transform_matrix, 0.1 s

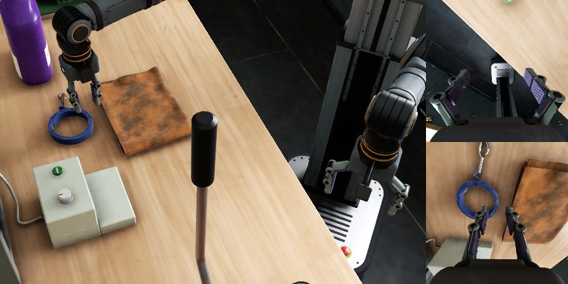R 481 -591 72, 0 1 -100, -82 58 1, 36. L 599 83 204, 0 0 -100, 0 -100 0, 106. Camera 1313 57 1103, -61 -23 -75, -39 92 3
right matrix: -0.577 -0.817 -0.003 0.481 -0.817 0.577 0.007 -0.591 -0.004 0.006 -1.000 0.072; gripper: 0.036
left matrix: 1.000 0.001 -0.001 0.599 0.001 -1.000 0.002 0.083 -0.001 -0.002 -1.000 0.204; gripper: 0.106

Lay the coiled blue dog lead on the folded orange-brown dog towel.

right matrix: -0.576 -0.818 0.000 0.481 -0.818 0.576 0.002 -0.592 -0.001 0.001 -1.000 0.034
left matrix: 1.000 0.000 -0.001 0.600 0.000 -1.000 0.003 0.083 -0.001 -0.003 -1.000 0.204
